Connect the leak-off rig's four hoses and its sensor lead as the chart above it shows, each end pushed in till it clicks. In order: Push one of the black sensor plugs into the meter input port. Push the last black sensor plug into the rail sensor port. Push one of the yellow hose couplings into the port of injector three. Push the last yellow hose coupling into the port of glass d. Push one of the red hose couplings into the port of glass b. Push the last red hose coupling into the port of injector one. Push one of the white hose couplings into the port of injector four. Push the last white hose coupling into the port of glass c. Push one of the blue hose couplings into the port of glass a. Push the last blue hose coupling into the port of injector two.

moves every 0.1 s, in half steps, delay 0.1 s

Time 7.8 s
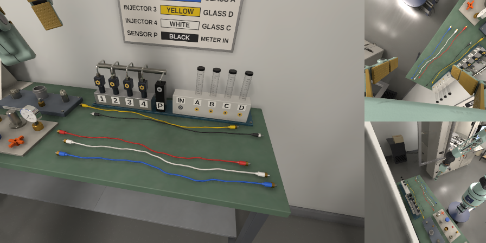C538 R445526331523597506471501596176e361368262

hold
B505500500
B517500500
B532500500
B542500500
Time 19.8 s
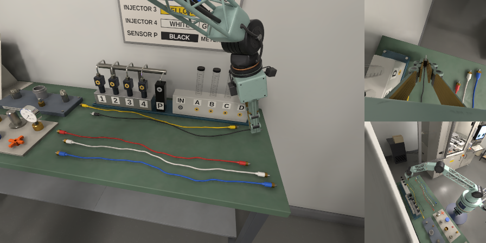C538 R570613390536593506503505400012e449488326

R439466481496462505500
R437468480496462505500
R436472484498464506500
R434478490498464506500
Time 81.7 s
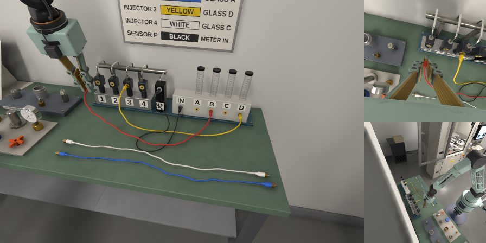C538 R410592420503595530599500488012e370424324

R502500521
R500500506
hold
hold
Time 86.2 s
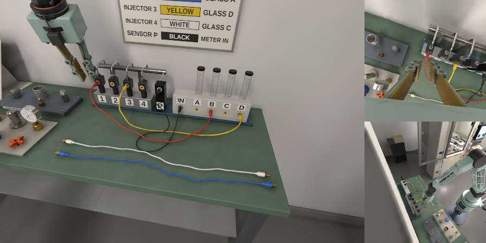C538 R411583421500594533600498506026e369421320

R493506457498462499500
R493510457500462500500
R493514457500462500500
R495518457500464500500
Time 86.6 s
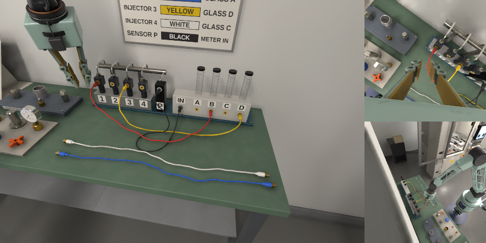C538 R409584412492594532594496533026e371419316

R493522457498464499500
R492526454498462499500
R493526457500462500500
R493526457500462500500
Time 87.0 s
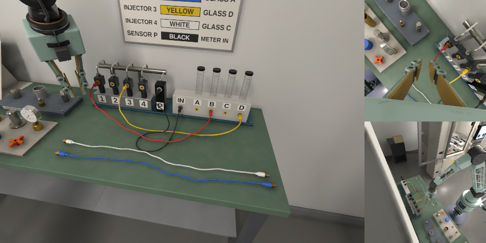C538 R408589402485594529582495558026e375420314

R494526455500462500500
R494526455500464500500
R494526455500464500500
R492528454498462499500
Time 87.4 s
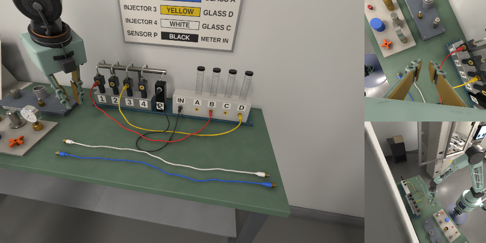C538 R406594393478594526563493577026e379421314

R492530454498462499500
R492530452500464500500
R493530450500464500500
R493532450500466500500
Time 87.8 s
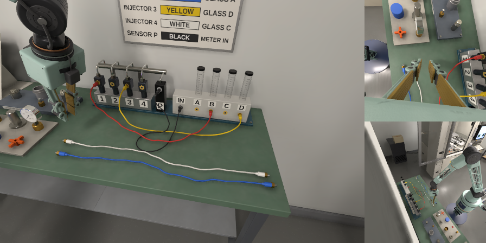C538 R405600383472594520540492591026e384424314

R493530457498468499500
R495524467498476499500
R496514478498486501500
R499508489498492501500
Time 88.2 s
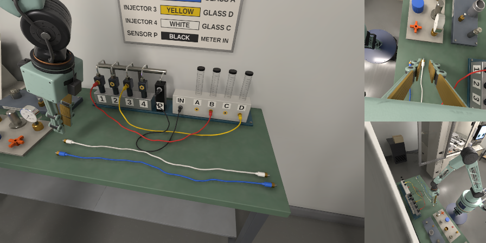C538 R403606375469594515520491598026e388426315

R501502496
hold
hold
R499516502500502500500
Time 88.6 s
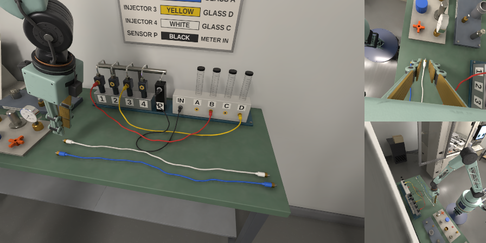C538 R403606374468594513518492598026e389427316

R499534502
R499550504501502498500
R499554504
R499548504
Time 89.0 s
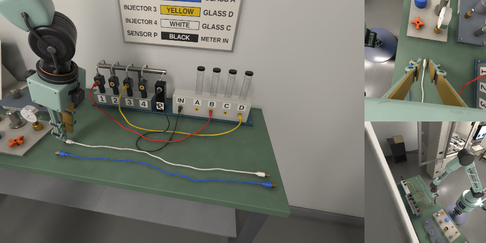C538 R403614375468594514519492598026e392430320

R501538502
R499524502
R502518501
R502510501
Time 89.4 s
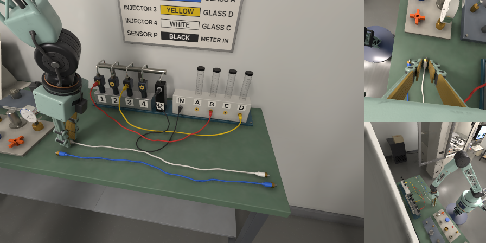C538 R403622375469594514519492598026e396435325

R500504500
hold
hold
R500504500500500500474
hold
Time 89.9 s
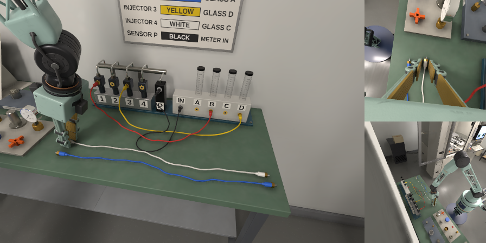C538 R403622375469594514519492598026e396436325

hold
hold
hold
hold
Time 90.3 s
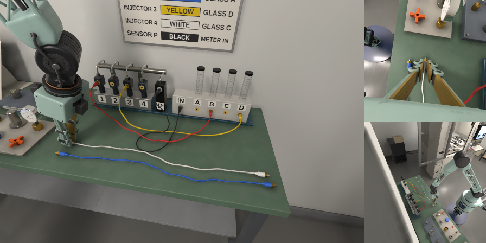C538 R403622375469594514519492598013e396436325

hold
hold
R499498502500502500500
R501480502500506500500
R503458503500514500500
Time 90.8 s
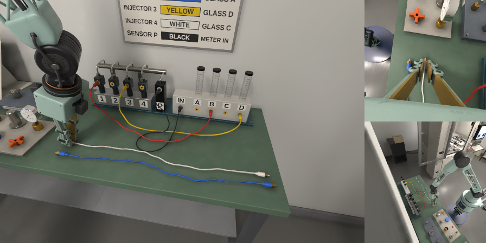C538 R403622375469594514520492598012e396436325

R515442506498524499500
R527442514498532501500
R536448520498536501500
R539454523498536501500
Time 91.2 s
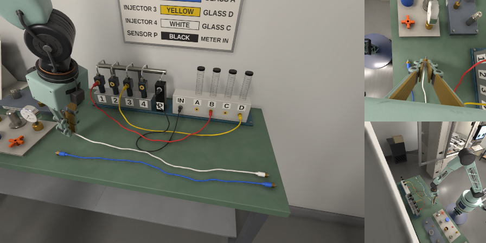C538 R407610377472594518538493592012e392429318

R539456523498536499500
R542458522498536499500
R544460522500538500500
R545464525500538500500
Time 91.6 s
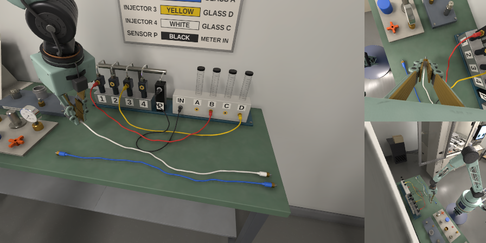C538 R416601382477595523562495579012e389425313

R549470526500536500500
R550476528498536499500
R554482530498538499500
R555484532500538500500
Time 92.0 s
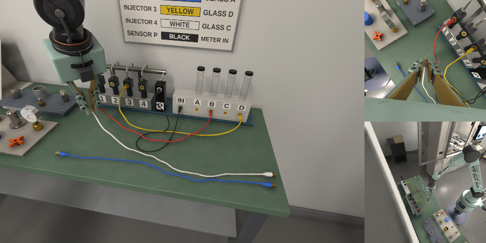C538 R426595388483595527581497559012e388423310

R559488533501538498500
R560492531501538498500
R561494534501538498500
R561494534501536498500
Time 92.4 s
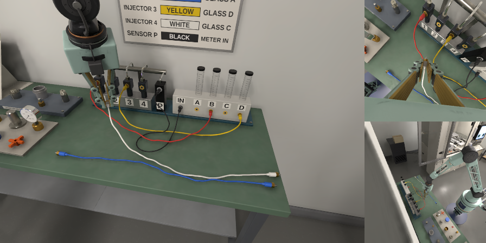C538 R439593394490595530594499535012e391425311

R561492534500536500500
R561492534501538498500
R558496539501538498500
R549500547501536498500
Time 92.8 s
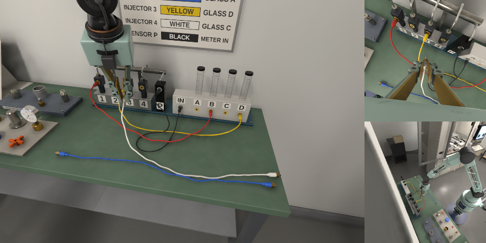C538 R452591401497595530600500508012e394428314

R537506560501532498500
R524510569501528498500
R514510560501518496500
R507506541503508497500
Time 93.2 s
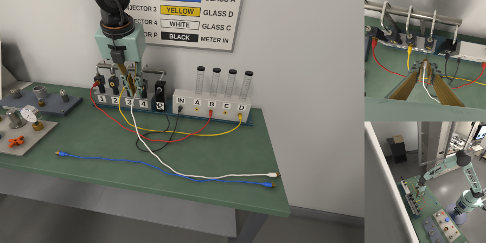C538 R459592414503596529599501486013e396434322

R502500523
R500498508502500499500
hold
hold
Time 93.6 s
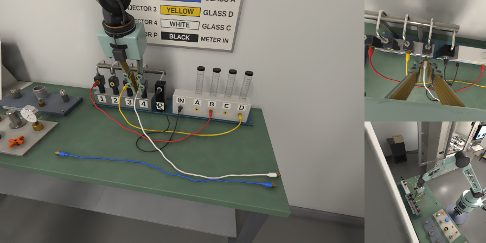C538 R460593418505595530599500484013e396436325

hold
R499500504500502500500
R500500508
R502500509500502500500
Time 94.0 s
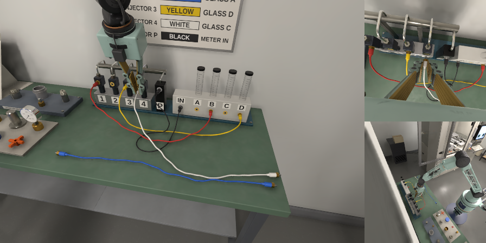C538 R459593418505595530599500483013e396435325

R502500509
R501500511
R501500513
R501500513
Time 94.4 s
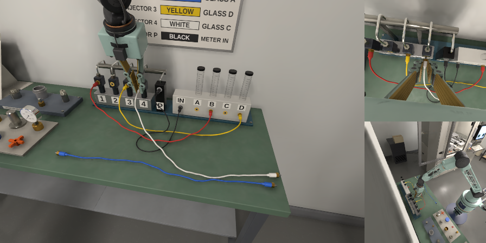C538 R460593420505595530598500483013e396436326

R502500515
R504500516
R503500518
R503500518
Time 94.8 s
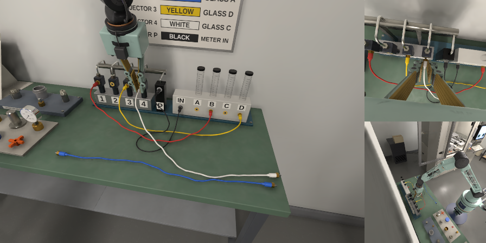C538 R460593422505596529599500483013e397437327

hold
R501500511
R501500511504500499500
R501500504
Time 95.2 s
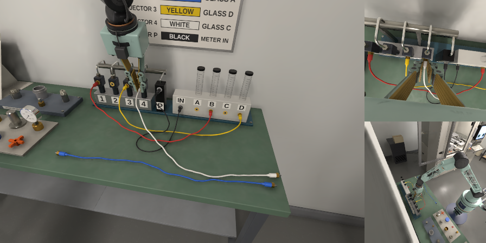C538 R460593423505595529599500483012e397438328

R500500500
hold
R498500499
hold
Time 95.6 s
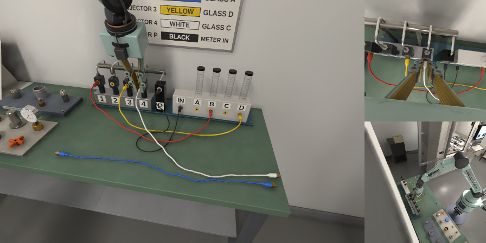C538 R460593423506595530598500483012e397437327

hold
R500500500500500500513
hold
hold
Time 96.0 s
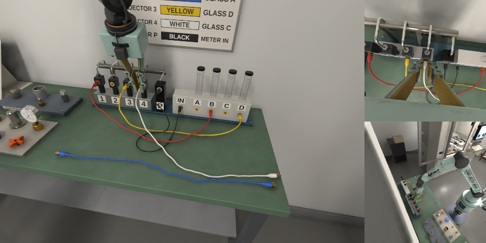C538 R460593423506595530598500482012e397437327

hold
hold
hold
hold
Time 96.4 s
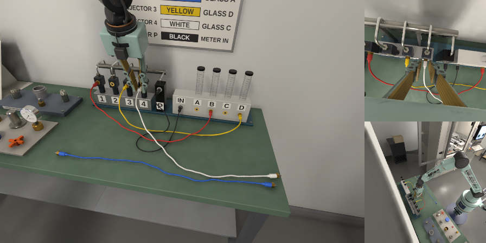C538 R460593423506595530598500482026e396437327

hold
hold
R500478494500504500500
R507456483500508500500
R533450463502518501500
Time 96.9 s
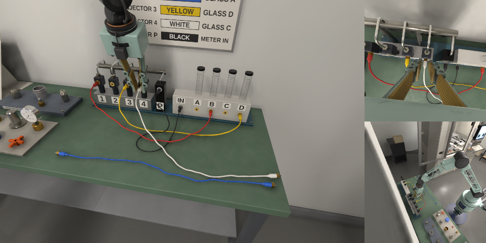C538 R460592422506595530598500481026e396436327

R564464449501526502500
R585480441501530502500
R592488438502530501500
R592498436500532500500
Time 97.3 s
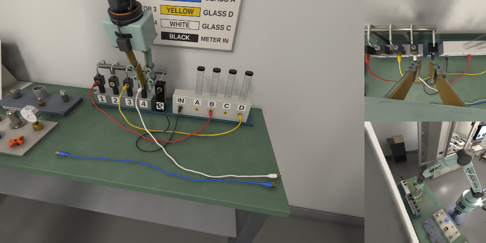C538 R471583413510595530594501465026e397432319

R594502437500532500500
R594504439501532498500
R594506439501532498500
R592508438499532498500
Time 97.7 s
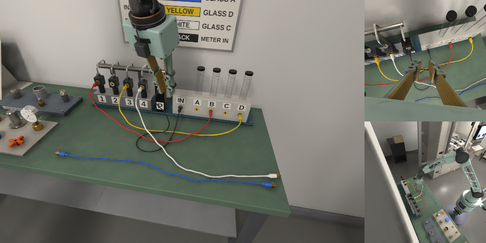C538 R491583399515595529584503445026e405434313

R592510438499532498500
R592512438501532496500
R592514436501532496500
R594514437499534496500
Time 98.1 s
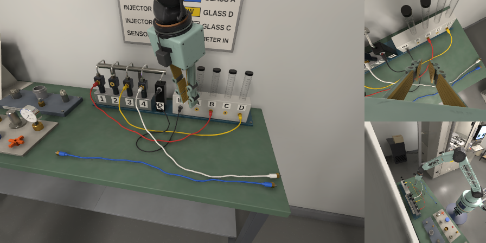C538 R510585386521595525569504428026e414437308

R594512439499534496500
R591514440499532496500
R592516438501532496500
R591520440501532496500
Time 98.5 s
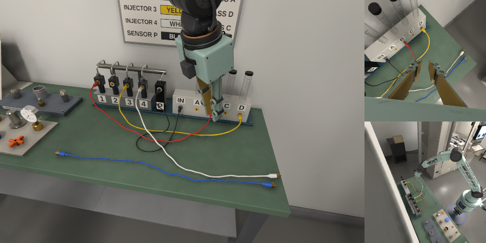C538 R530588373526594520550505414026e424443305

R592524438499530496500
R591530440499528496500
R589534440499528496500
R587540441500528494500
